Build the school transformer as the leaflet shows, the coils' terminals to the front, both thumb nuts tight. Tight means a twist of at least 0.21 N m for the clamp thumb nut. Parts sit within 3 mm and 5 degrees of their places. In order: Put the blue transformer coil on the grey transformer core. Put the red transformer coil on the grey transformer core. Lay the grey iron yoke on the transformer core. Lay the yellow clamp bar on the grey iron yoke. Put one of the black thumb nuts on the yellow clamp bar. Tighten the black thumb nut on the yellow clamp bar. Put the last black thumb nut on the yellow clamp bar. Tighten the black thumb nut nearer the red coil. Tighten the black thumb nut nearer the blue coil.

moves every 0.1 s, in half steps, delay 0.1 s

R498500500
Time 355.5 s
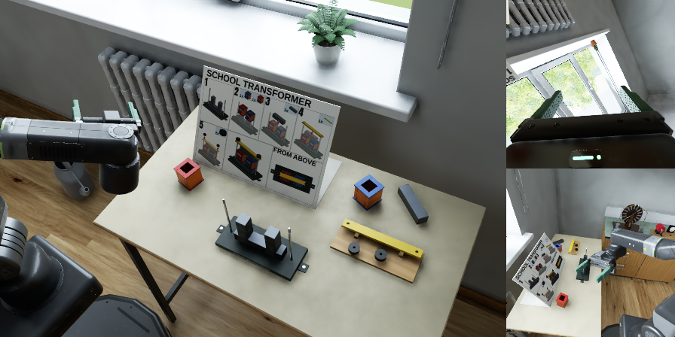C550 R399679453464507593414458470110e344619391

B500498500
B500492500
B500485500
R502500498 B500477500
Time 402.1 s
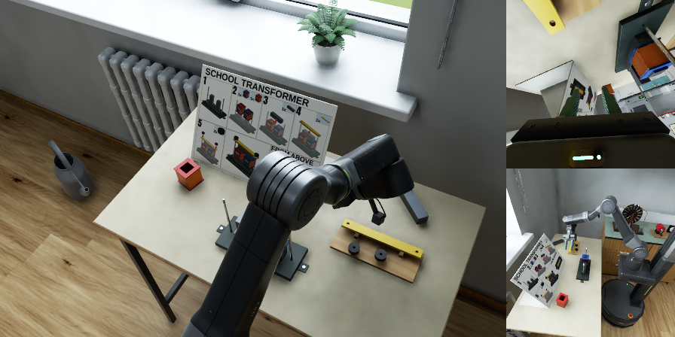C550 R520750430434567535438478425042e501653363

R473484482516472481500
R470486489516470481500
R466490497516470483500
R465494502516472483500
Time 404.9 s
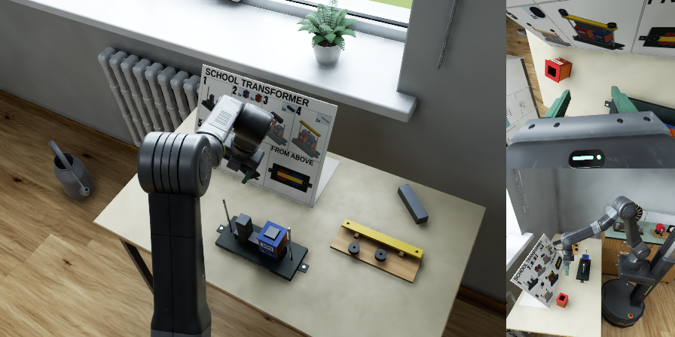C550 R462748453463592515587540469078e458641371

R463498519515468489500
R461498518513466488500
R463500519513466488500
R463500519515468489500
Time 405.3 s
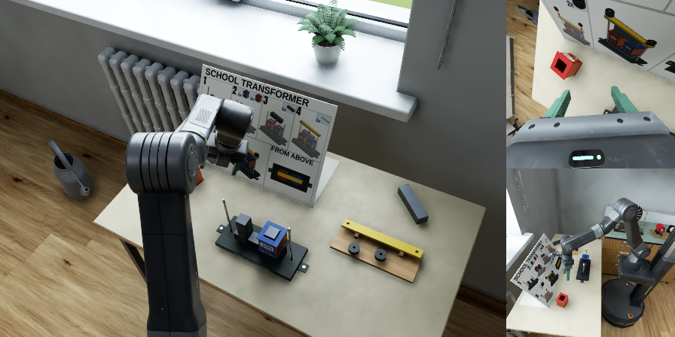C550 R453748458468594516595532500078e452642373

R461500518513468488500
R462498516513466488500
R463498519513466488500
R463500519512468490500
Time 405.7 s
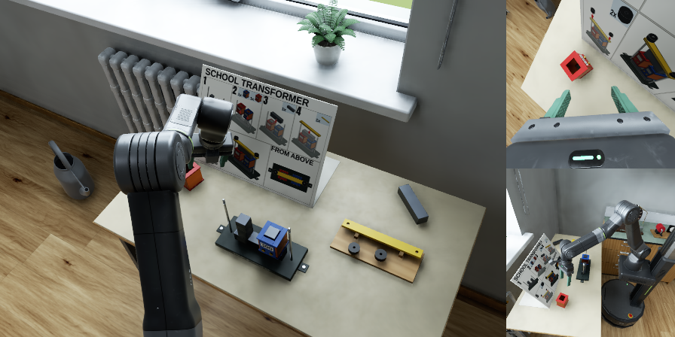C550 R445749462472594517594524524078e448643374

R463500519512468490500
R463498519513466488500
R466502517513466488500
R468508515512468490500
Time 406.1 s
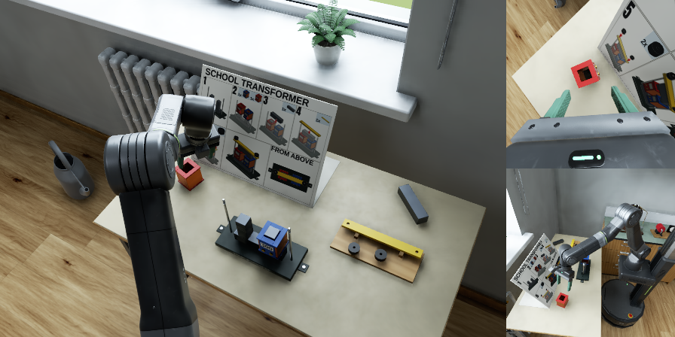C550 R437749466476595519586512549078e443645376

R474514515512468490500
R477520513510470490500
R483524511508480493500
R489526506505490497500
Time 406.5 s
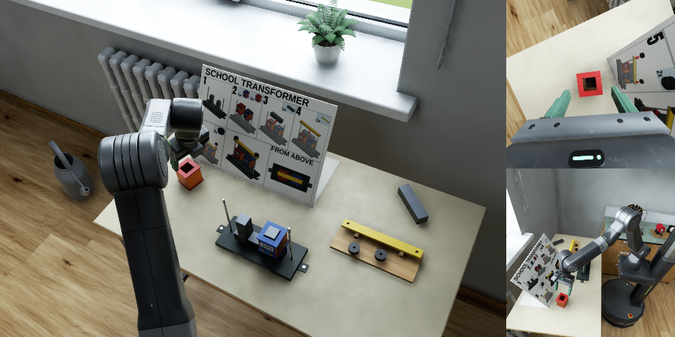C550 R431753470478595521573502568078e439648378

R495514503
R498504500
hold
R501498496
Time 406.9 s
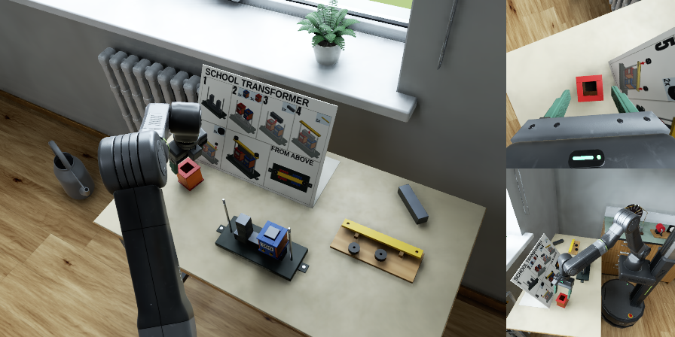C550 R430756471478595522571500570078e437650380

hold
hold
R500496498
hold
R501496496
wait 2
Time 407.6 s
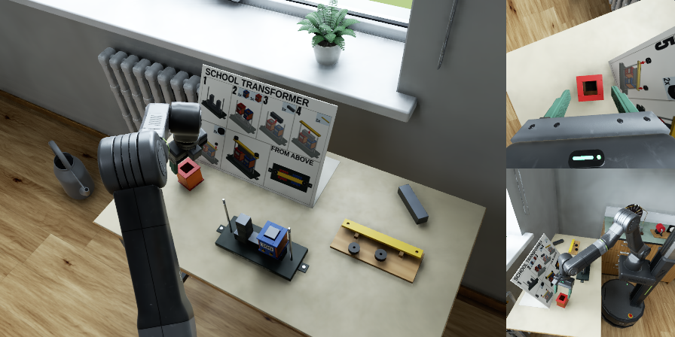C550 R430756471478595522571500570078e438649380

hold
R493516503
R488532508
R488534508
R493526505
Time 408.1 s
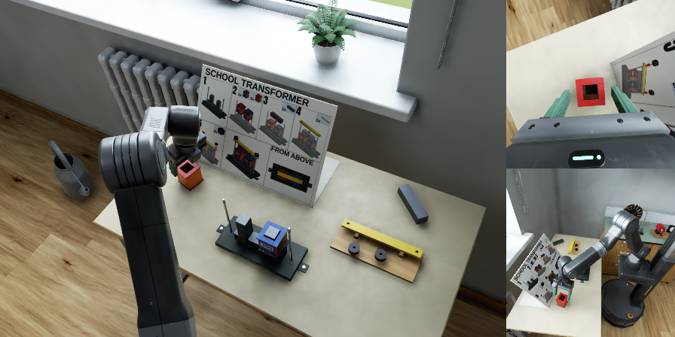C550 R428761472478595522571500570078e436653383

R495522503
R495518503
R496510501
hold
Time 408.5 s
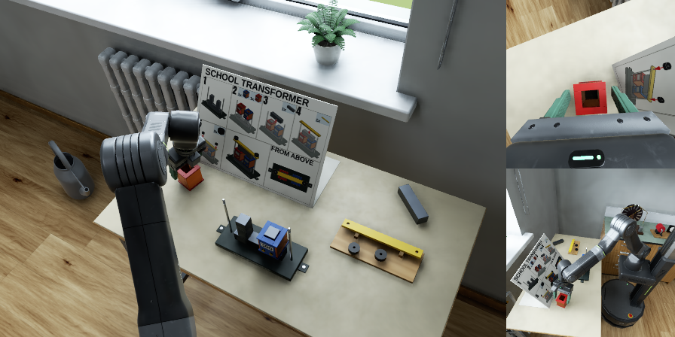C550 R427766474478595522571500570078e435655385

hold
R501496496502500500460
R500498498502500500460
R500498498500500500460
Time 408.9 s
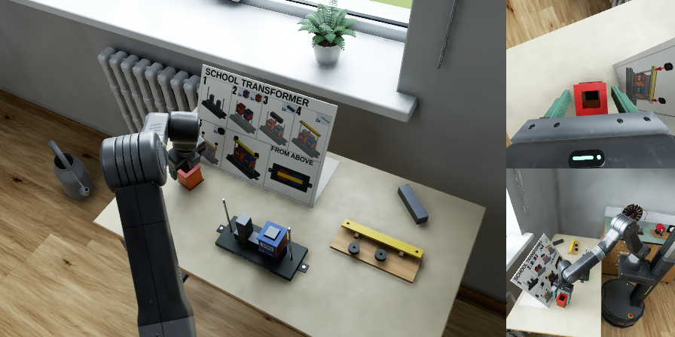C550 R427766473478595522571500570078e435655385

hold
R500498498500500500460
R500498498500500500490
R500496498500500500490
R500484498500500500490
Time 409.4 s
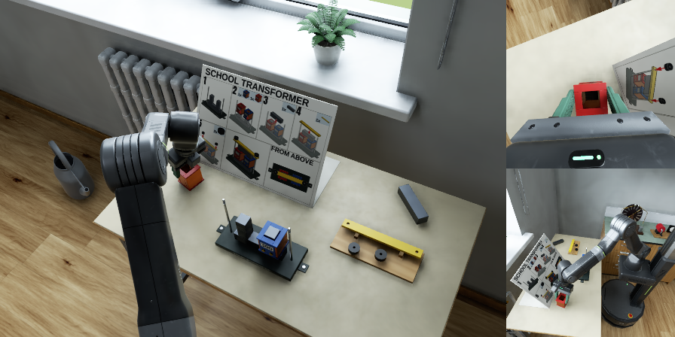C550 R427766474478595522571500570058e435655385

R500468498
R500448498
R501436496
R501444496
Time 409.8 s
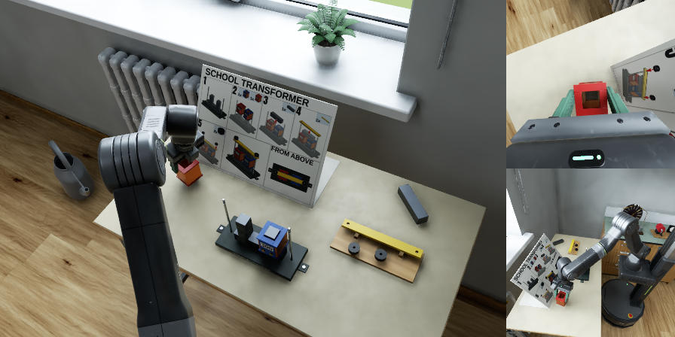C550 R427757473478595522571500570058e436651382

R500462498
R500480500
R500490498
hold
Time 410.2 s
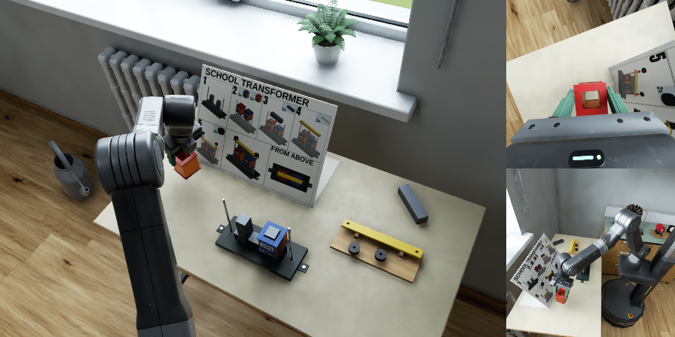C550 R427752474478595522571500570058e436650380

hold
R506478491500506500500
R511460486500514500500
R514450485502522500500
R513454487500530500500
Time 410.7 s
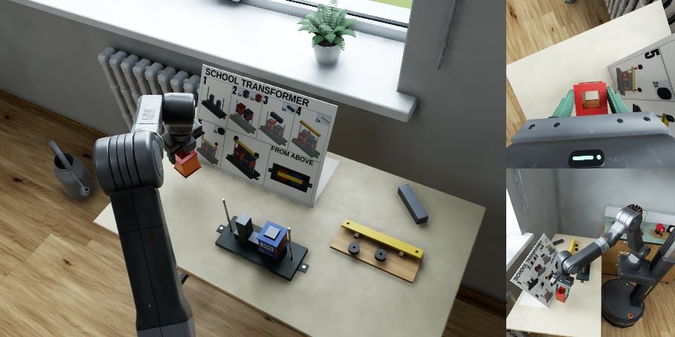C550 R429747472480595523576500565058e437645375

R511454486500536498500
R511454486500536498500
R514452485500536500500
R516454485500536500500
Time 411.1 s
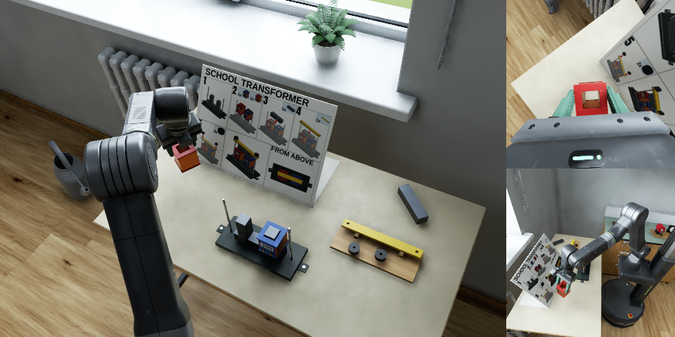C550 R431737469487595528591500542058e437640369

R516456483500536500500
R516458481500536500500
R516462481500536500500
R517464479500536500500
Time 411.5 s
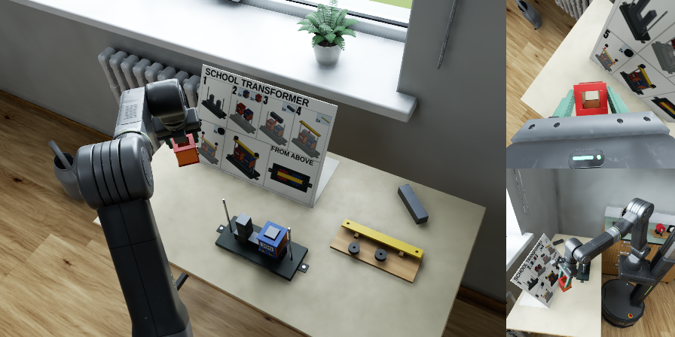C550 R435729466495595530599500515058e437636363

R517466477502536500500
R520468476500538500500
R522470474500538500500
R522474474500536500500
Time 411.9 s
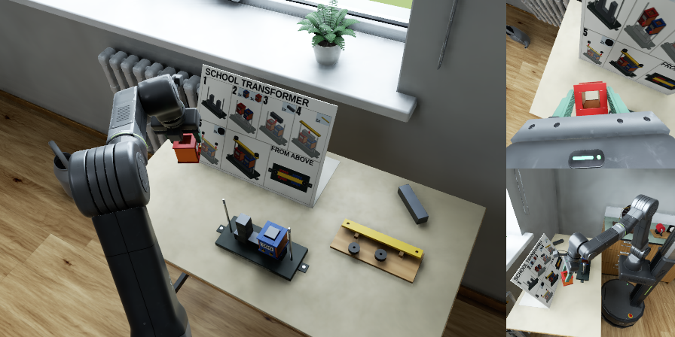C550 R438723462503595531600500490058e437633358

R522474472500536500500
R523476470500536500500
R525480469500536500500
R526484467500536500500
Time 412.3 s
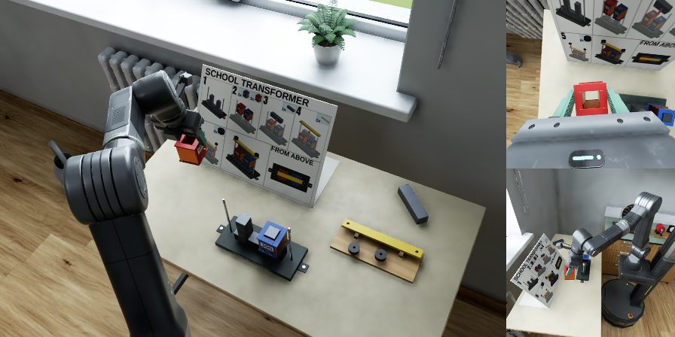C550 R443718457511595529593500463058e438630353

R526486465500536500500
R527488463500536500500
R529488461500536500500
R529492461500536500500
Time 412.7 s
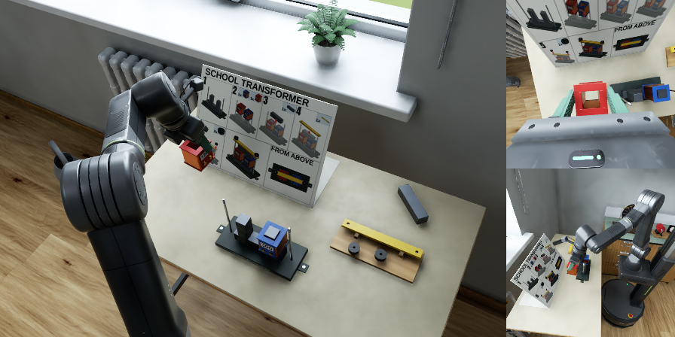C550 R449716450519595524579500439058e439628349

R529494461500536500500
R529496459500536500500
R531496460500536500500
R532496458500538500500
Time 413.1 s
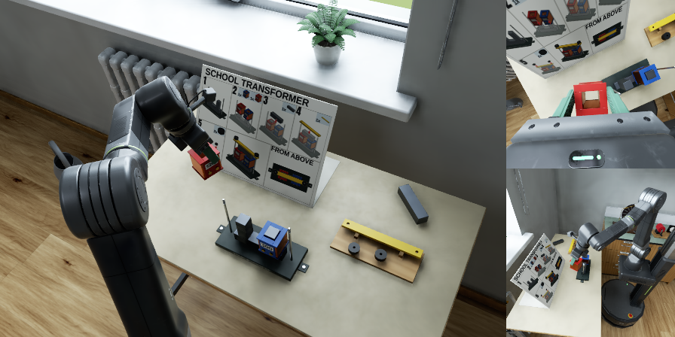C550 R455715441525595518559500419058e440626345

R529496459500538500500
R530496457500536500500
R529496459500536500500
R529496459500536500500
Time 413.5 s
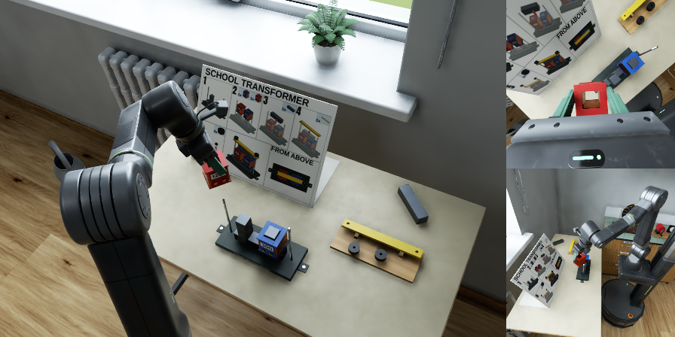C550 R462715433529595510533500406058e442625341

R529496459500536500500
R530496457500536500500
R528496457500536500500
R527496459500536500500
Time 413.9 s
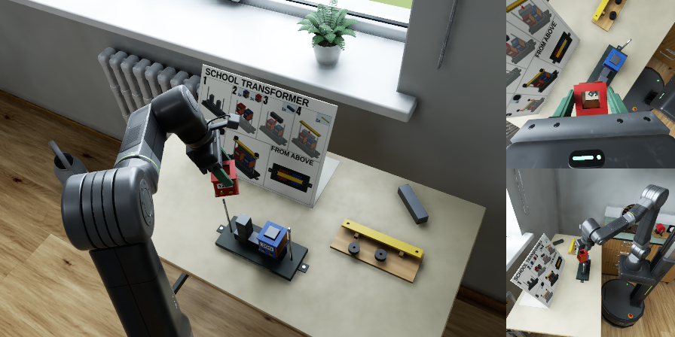C550 R469715423530595501502500400058e445623337

R527498461500536500500
R524502464500536500500
R516516475500538500500
R505530487500536500500
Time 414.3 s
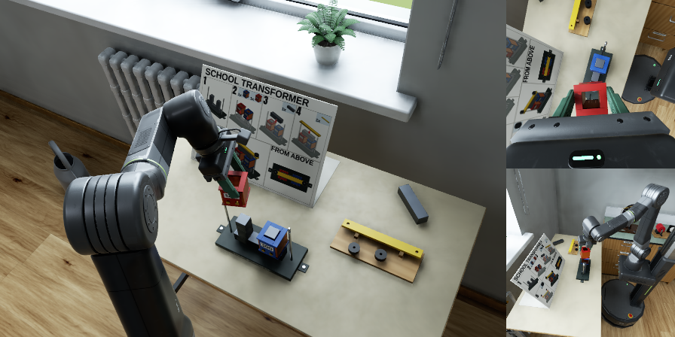C550 R474716416530595494478500402058e446623336

R501540494498534500500
R499542496500530500500
R499536496500520500500
R499528496500510500500
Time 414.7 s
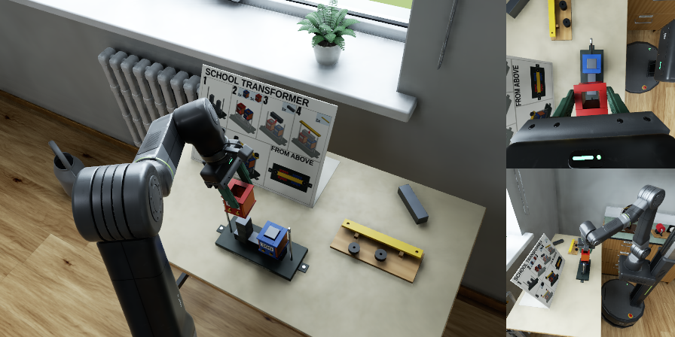C550 R475726414527595485452500412058e446626344

R500514498
hold
R498496498502500500500
R498496498
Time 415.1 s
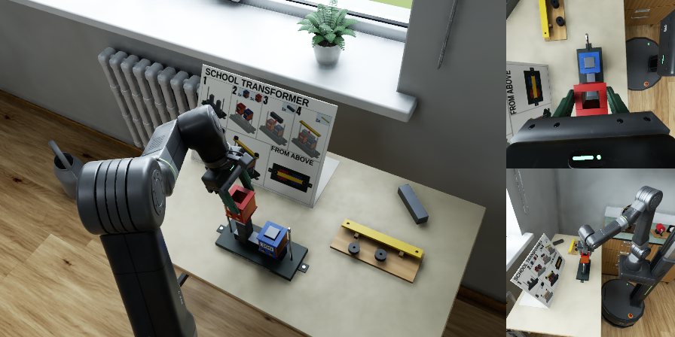C550 R475729414526595484449500414058e446626345

hold
R500498498
R500514498
R500530498
